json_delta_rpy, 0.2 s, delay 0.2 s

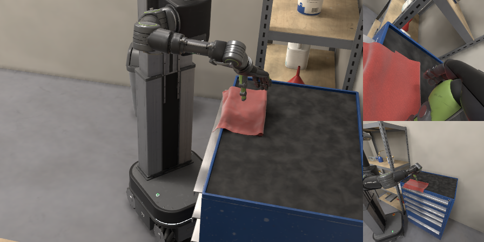R 494 -7 1029, 15 6 -99, -28 96 1, 80, tips 16 2 113, 25 98 111, 6 98 114, -11 97 111, -29 95 92. Camera 1634 -1031 1976, -68 44 -58, 53 85 2

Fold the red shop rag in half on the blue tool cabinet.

{"arm": {"position": {"x": -7.1, "y": 9.3, "z": -2.2}, "rotation": {"roll": 0.3, "pitch": 1.1, "yaw": -7.4}, "grip": 0.56, "thumb": {"thumb_x": 0.2, "thumb_y": 5.6, "thumb_z": 0.1}, "index": {"index_x": 0.0, "index_y": -8.2, "index_z": 0.9}, "middle": {"middle_x": 0.2, "middle_y": -7.4, "middle_z": 0.0}, "ring": {"ring_x": 0.0, "ring_y": -8.5, "ring_z": 0.1}, "little": {"little_x": -0.4, "little_y": -6.2, "little_z": 1.5}}}
